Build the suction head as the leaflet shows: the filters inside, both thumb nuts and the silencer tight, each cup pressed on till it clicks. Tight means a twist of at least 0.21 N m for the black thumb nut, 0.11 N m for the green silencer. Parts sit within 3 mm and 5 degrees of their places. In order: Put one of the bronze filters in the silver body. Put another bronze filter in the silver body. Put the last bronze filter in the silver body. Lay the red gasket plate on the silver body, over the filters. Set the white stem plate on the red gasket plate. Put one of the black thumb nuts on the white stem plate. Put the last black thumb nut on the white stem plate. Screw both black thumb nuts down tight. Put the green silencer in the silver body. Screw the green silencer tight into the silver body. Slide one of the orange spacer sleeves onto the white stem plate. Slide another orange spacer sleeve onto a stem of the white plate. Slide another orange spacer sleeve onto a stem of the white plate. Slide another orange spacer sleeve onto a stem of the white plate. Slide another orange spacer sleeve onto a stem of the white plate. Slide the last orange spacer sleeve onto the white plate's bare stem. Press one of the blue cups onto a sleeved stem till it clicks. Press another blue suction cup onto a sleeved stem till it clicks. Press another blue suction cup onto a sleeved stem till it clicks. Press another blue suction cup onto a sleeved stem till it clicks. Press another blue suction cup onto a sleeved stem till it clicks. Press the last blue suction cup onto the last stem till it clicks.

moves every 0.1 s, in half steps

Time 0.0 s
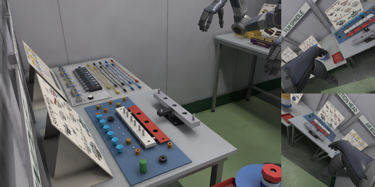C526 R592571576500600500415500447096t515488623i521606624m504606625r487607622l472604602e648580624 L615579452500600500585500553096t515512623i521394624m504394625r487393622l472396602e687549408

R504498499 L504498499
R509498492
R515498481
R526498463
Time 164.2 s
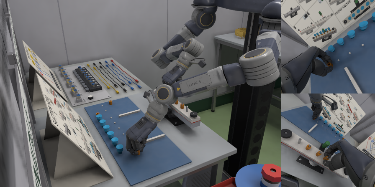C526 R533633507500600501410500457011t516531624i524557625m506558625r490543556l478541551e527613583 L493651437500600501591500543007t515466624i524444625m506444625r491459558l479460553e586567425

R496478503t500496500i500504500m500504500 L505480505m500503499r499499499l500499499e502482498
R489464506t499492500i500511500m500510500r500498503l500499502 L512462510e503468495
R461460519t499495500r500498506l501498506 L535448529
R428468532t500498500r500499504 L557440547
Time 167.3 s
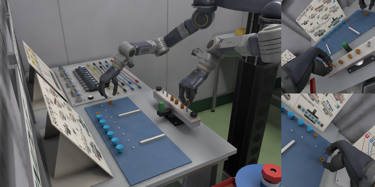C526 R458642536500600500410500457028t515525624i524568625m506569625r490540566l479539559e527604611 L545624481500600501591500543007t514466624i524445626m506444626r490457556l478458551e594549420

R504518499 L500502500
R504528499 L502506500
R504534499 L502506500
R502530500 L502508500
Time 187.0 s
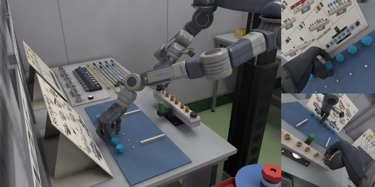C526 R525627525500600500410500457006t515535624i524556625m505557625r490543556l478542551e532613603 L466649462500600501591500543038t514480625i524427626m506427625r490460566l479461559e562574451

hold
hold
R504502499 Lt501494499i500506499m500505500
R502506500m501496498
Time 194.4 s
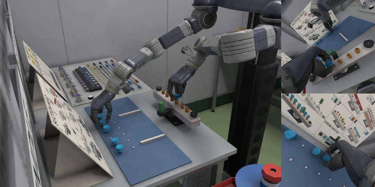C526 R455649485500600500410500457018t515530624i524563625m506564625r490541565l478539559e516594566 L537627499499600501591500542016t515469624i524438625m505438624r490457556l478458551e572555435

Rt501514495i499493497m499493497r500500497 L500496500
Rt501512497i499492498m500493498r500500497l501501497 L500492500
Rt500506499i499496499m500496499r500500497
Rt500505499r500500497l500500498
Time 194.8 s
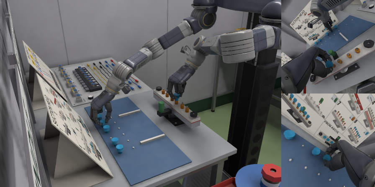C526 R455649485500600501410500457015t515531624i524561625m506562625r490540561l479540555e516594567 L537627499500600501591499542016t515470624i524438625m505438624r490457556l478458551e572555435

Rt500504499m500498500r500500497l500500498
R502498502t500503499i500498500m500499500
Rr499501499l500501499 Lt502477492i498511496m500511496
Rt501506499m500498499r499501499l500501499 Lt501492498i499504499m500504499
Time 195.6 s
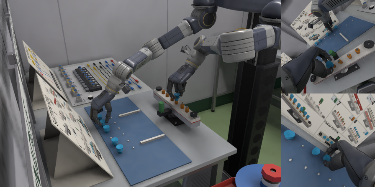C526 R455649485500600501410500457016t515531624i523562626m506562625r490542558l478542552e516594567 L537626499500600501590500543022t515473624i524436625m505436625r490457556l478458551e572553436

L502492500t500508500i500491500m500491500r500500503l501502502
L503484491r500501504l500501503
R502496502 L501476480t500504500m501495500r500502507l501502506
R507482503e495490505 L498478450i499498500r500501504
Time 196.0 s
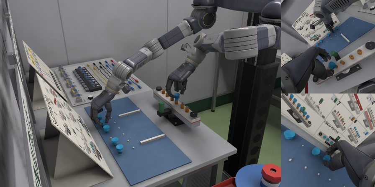C526 R455649485500600501410500457016t515530624i523561626m506562625r490542557l478542552e515594567 L536623497500600501590500543037t515480624i524427625m506427625r490459560l478460555e575551433

R517464505e490488514 L495484422r500499503l500500503
R545450513 L492492402r500500502l500500502e595478439
R572446520t500508498r500501499 L491498396r500500502e601480447
R590448527 L486500395e596488457
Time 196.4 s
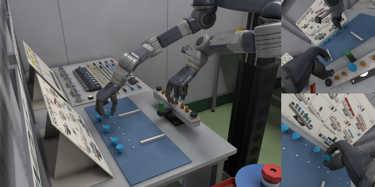C526 R464639487499600500410499457016t515530624i523561626m506562625r490542557l478542552e514594574 L534621476500600501591500542038t515480624i523427625m506427625r490459564l478461559e594546421

R598456530t501509497m500496498l500500499 L482504395r500501501l501500501e584496470
R602460529t501510497i499495498 L475508397r500501501e566498481
R604464529t501511497i499494498m500495498 L469510400e549500488
R605468531 L458512408r500500501e523506494
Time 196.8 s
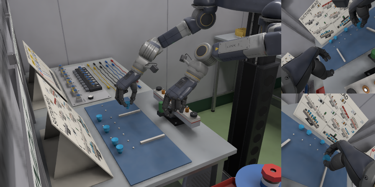C526 R486630493499600500410499457015t515531624i523561625m506562625r490543556l478542551e515597582 L529623454500600501591499542038t515480624i523427625m506427625r490460565l479461559e610545416

R605470531 L446514418e500512498
R607472531t501510497 L432518434e474520502
R607472531 L420520457e451526508
R607476533 L408522481e426532519
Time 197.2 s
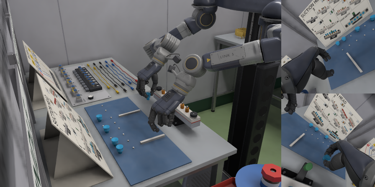C526 R508624500499600500410499457015t515532624i523561625m507561625r490543556l478542551e517600584 L514627438500600501591499542038t515480624i523427625m506427625r490460566l479461560e605549416

R607482531 L399524503e412534529
R594488529 L398524523e403536541
R579496523 L400524535e407536548
R558504517 L404524543e410536556
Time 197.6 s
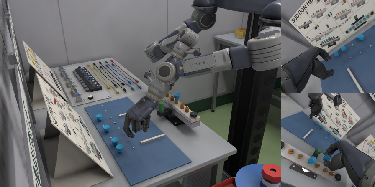C526 R528621505499600500410499457015t515532624i523561625m507561625r490543556l478542551e518602579 L492632441501600501591499542038t515480624i523427625m506427625r490460566l479461560e586556424

R536508510 L408524546
L422524545
R506502501 L438522539
L460520527
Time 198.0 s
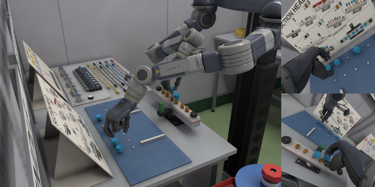C526 R533622507500600500410500457015t515532624i523561625m507561625r490543556l478542551e520603578 L474638449501600501591499542038t515480624i523427625m506427625r490460566l479461560e571564437

L479516518
L491508510
hold
hold
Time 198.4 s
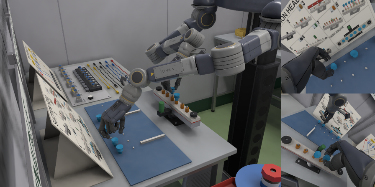C526 R533622507500600501410500457015t515532624i523561625m507561625r490543556l478542551e520603578 L471640451500600501591500543038t515480624i523427625m506427625r490460566l479461560e568566440

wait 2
R500500502
hold
R502500502
hold
R502500500
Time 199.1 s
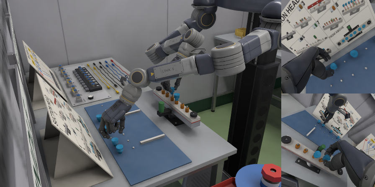C526 R533622507500600501410500457015t515532624i523561625m507561625r490543556l478542551e520604578 L471640451500600501591500543038t515480624i523427625m506427625r490460566l479461560e568566440

hold
L502500500
R502502502 L502510502
R504506501 L502522502
R504506501 L502532502
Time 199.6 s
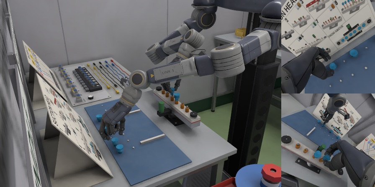C526 R533623507500600501410500457015t515532624i523561625m507561625r490543556l478542551e520604578 L471643451500600501591500543038t515480624i523427625m506427625r490460566l479461560e568568441

R502506502 L502534502e496518511
R502508500 L502526502e492510512
R502508500 L504516501
R502508502 L504508501
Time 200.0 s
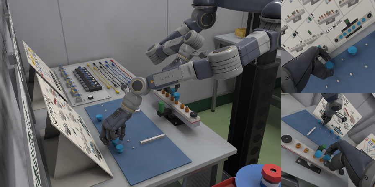C526 R533624506500600500410500457014t515532624i523561625m507561625r490543556l478542551e520604579 L471649451500600501591500542038t515480624i523427625m506427625r490460566l479461560e567570442

hold
hold
Rt501508498i500495498m499496498
Rt501506499i500496499m500497499 L502496502
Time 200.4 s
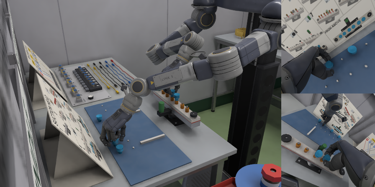C526 R533625507500600501410500457015t515531624i524561625m506562625r490543556l478542551e520605579 L471649451500600501591500542038t515480624i523427625m506427625r490460566l479461560e567570442

Rm500497499
hold
R502498502t500507498
hold
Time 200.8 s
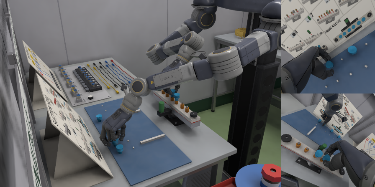C526 R533625507500600500410500457016t516531624i524561626m506562625r490543556l478542551e520605579 L471649451500600501591500543038t515480624i523427625m506427625r490460566l479461560e567570442

hold
R504506501t501509498i499494498m500496498l501500501 Lt500495500i500504500m500504500
R504512501t501516495i498491497m499492497r500500501 Li500505500m500505500
R502514502t502520493i498489496m499490496 Lt500495500i500505500m500505500
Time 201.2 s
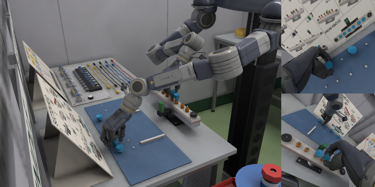C526 R533626507500600500410500457015t515531624i524561625m506562625r490543556l478542551e521605580 L471649451500600501591500543031t515476624i523430625m506430625r490460566l479461560e567570442

R502516502t503523491i497488495m499489495r500500499 Lt500495500i500505500m500505500
R502518502t503526490i497486495m500488495r500500499l500500499 Lt500496500i500505500m500505500
Rt504529488i497485494m500487495 Lt500499500i500501500m500501500
Lt501492498i500504499m500504499r500500499l500500499
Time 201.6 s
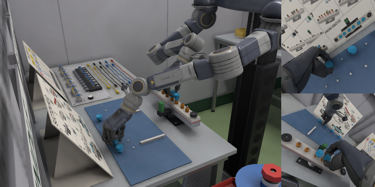C526 R533627506499600500410499457015t515531624i523561625m506561624r490543556l478542551e521606581 L471649451500600501590500543022t515472625i523435625m506435625r490460566l479461560e567570442

Ri498485495m500486494 Lt501484496i499507498m499507498r500500497l500500497
R500508502 Lt502480493i499510497m499510496
R502500502 Lt501483494r500500497l501500497
R502496502 Lt501486496m500508497r500500497l501499498
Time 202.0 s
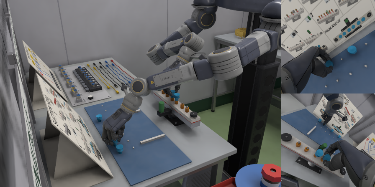C526 R533627507500600500410500457016t516531624i525561625m507562625r490543556l478542551e521606580 L471649451500600501591500543015t516468623i523437625m506437624r490460563l479461557e567571443

R502494500 Lt500488497i499508498m500506498l501499498
R502494500 Lt500489497i499506498r500500497l500500498
Lt500491498i499504499m500503499l500500498
R502494500 Lt501494498i500502499m500502499r500499497l500500498
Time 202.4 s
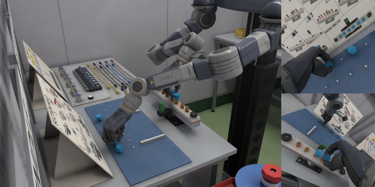C526 R533626507500600501410500457016t516530624i525561626m507562625r490543556l478542551e521606580 L471649451500600501591500543014t515468624i523438625m506438624r490460560l479460554e567570442

Lt500496499i500501500m500501500l500499498
Rt502523492i497488496m499489495 Li500502500
Rt500508498i499496499m499496499 Lt501492498i499504499m500503499r499499499l500499499
R502496500t500499500i500501500m500501500 Lm500504498r499499499l500499499
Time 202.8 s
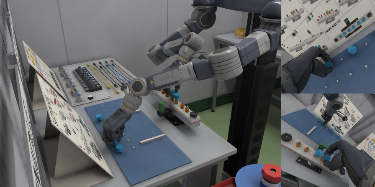C526 R533626507500600500410500457017t516529625i524562626m507562625r490543556l478542551e521606580 L471649451500600501591500543016t515468624i523438625m506438625r490459558l479459552e567570442

Rt500498500i500502500m500502500 Lt501490498i499505499m500505498r500499499
R502496502t500498500i500503500m501503500 Li500505499r500499499
R502494502t500497500i500504500m500504500 Lr500499499
R500492502t500491500i500510500m500510500r500499502l500499504
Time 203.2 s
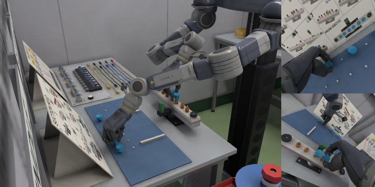C526 R533625507500600500410500457024t515526625i524565626m507566626r490543556l478542551e521605580 L471649451500600501591500543015t515468624i524438625m506438625r490457556l478458551e567570442

R495484505t500493500m499508500r500498506l500499503
R486476511t500496500r500499504l501498506 L502496502
R460478527i499502500l501499503 L507482503
R432484542r500500502l500500503e495488576 L513464508
